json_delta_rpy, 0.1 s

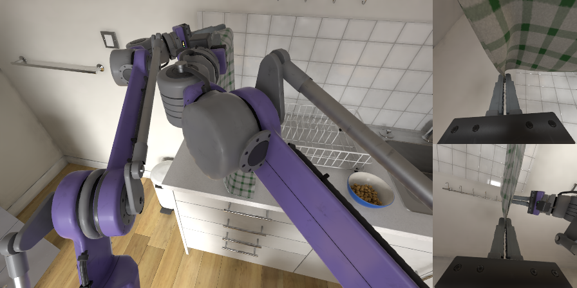R 514 132 556, 100 7 0, -7 99 -14, 3. L 701 154 526, 62 -77 14, 0 -18 -98, 3. Camera 37 18 707, 71 16 -69, 22 -98 0

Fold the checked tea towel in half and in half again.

{"right": {"position": {"x": -0.1, "y": 4.9, "z": -4.9}, "rotation": {"roll": -0.6, "pitch": 0.4, "yaw": 0.5}, "grip": 0.00}, "left": {"position": {"x": -0.3, "y": 6.0, "z": -3.8}, "rotation": {"roll": 1.0, "pitch": 0.2, "yaw": 0.0}, "grip": 0.06}}
